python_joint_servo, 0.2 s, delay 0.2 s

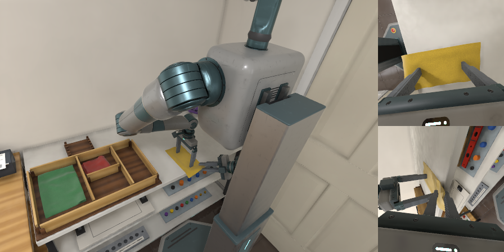R joints 20 38 -123 107 -67 -77 35, 254 -111 5, 79 42 -46, -50 0 -86, 21. L joints 48 7 -102 96 46 -81 7, 365 -68 3, 0 0 -100, 100 -1 0, 127. Torso joints 929. Base. Camera -319 550 855, 62 -56 -56, -60 -79 12
right.servo_j([0.354, 0.656, -2.143, 1.871, -1.167, -1.351, 0.612])
right.gripper.move(0.021)
left.servo_j([0.833, 0.126, -1.784, 1.680, 0.795, -1.406, 0.127])
left.gripper.move(0.127)
torso.move(0.929)
base.move(0.000, 0.000, 0.000)

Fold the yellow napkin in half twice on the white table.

right.servo_j([0.365, 0.662, -2.143, 1.877, -1.165, -1.337, 0.611])
right.gripper.move(0.019)
left.servo_j([0.831, 0.125, -1.786, 1.674, 0.794, -1.403, 0.124])
